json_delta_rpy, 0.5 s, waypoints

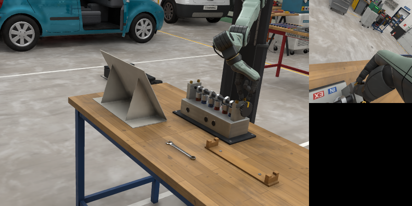R 762 5 1049, -1 0 -100, -3 100 0, 0, tips 20 43 149, 22 69 151, 8 54 76, -14 52 67. Base. Camera 2314 -58 1549, -92 -20 -35, -23 97 7

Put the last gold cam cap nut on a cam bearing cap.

{"arm": {"position": {"x": 0.2, "y": 0.0, "z": -1.6}, "rotation": {"roll": -0.2, "pitch": -0.2, "yaw": -6.4}, "thumb": {"thumb_x": 4.0, "thumb_y": 18.5, "thumb_z": -6.5}, "index": {"index_x": 2.0, "index_y": -17.1, "index_z": -6.0}, "middle": {"middle_x": 0.0, "middle_y": -0.5, "middle_z": 0.1}, "ring": {"ring_x": 0.0, "ring_y": 0.0, "ring_z": -0.1}}}
